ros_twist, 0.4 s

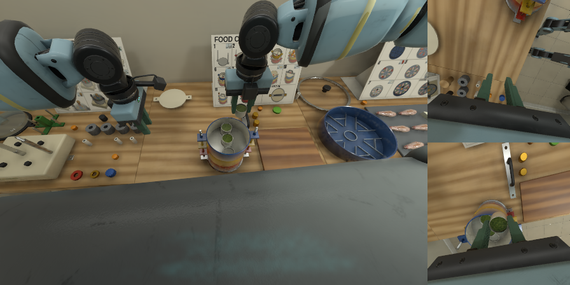R 454 -124 219, 0 -1 -100, -3 -100 1, 37. L 431 173 199, -1 -1 -100, -100 0 1, 27. Base. Head -6 60. Camera 148 -7 556, 49 -5 -87, -10 -99 0

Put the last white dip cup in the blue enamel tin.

right_twist: {linear: {x: -0.140, y: 0.053, z: -0.002}, angular: {x: 0.00, y: 0.00, z: 0.00}}
right_gripper: {position: 0.032}
left_twist: {linear: {x: 0.000, y: 0.000, z: 0.000}, angular: {x: 0.00, y: 0.00, z: 0.00}}
left_gripper: {position: 0.027}
cmd_vel: {linear: {x: 0.000, y: 0.000}, angular: {z: 0.000}}
head: {pan: 0.00, tilt: 0.00}
